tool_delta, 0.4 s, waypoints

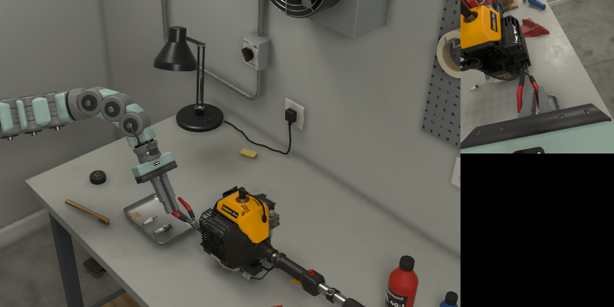R -168 1257 1493, 38 81 -46, -78 1 -62, 9. Base. Camera 1379, 0 58 81, 100 1 0

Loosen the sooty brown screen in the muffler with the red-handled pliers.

R500502506520499518491 B500500500
